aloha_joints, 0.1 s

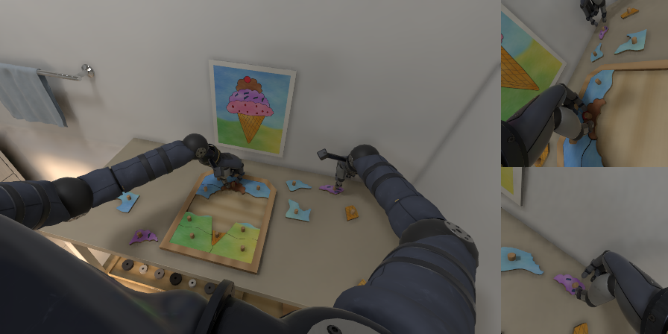R joints 59 36 -69 52 56 -42 21, 711 -338 48, -1 0 -100, 100 0 -1, 11, tips 15 28 124, 15 66 125, 7 44 74, -10 40 66, -22 39 59. L joints 43 12 -50 69 41 -54 -5, 622 11 31, 2 -2 -100, -74 68 -3, 12, tips 15 -28 124, 15 -66 125, 7 -44 72, -10 -40 64, -21 -39 57. Torso joints 757. Base. Camera 62 -170 656, 71 16 -68, 25 -97 4
[0.746, 0.216, -0.874, 1.208, 0.721, -0.938, -0.083, 0.13, 0.015, -0.028, 0.124, 0.015, -0.066, 0.125, 0.007, -0.044, 0.072, -0.010, -0.040, 0.064, -0.021, -0.039, 0.057, 1.033, 0.633, -1.197, 0.916, 0.980, -0.729, 0.367, 0.12, 0.015, 0.028, 0.124, 0.015, 0.066, 0.125, 0.007, 0.044, 0.074, -0.010, 0.040, 0.066, -0.022, 0.039, 0.059, 0.757, 0.000, 0.000, 0.000]

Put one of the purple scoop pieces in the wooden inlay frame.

[0.746, 0.216, -0.874, 1.208, 0.721, -0.938, -0.083, 0.13, 0.015, -0.028, 0.124, 0.015, -0.066, 0.125, 0.006, -0.044, 0.074, -0.010, -0.040, 0.066, -0.021, -0.039, 0.059, 1.033, 0.633, -1.197, 0.916, 0.980, -0.729, 0.367, 0.12, 0.015, 0.029, 0.124, 0.015, 0.065, 0.125, 0.007, 0.043, 0.073, -0.010, 0.040, 0.066, -0.022, 0.039, 0.060, 0.757, 0.000, 0.000, 0.000]
